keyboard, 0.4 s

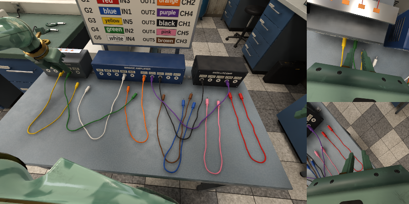R 428 319 185, 18 94 29, 85 0 -53, 23. L -401 384 468, 3 94 34, 99 0 -11, 23. Base. Head 19 53. Camera 472, 0 80 60, 100 0 0

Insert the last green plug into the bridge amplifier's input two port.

L> d75 r15 s28 e5
